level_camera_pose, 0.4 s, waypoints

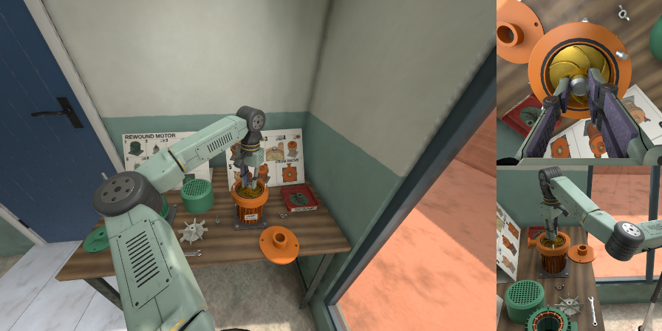R 7 407 491, 0 100 -1, -86 0 52, 22. Base. Camera 599, 0 56 83, 100 0 0
R502602373500600499414500552022 B500500500

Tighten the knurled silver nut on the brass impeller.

R502602373500600500415500552039
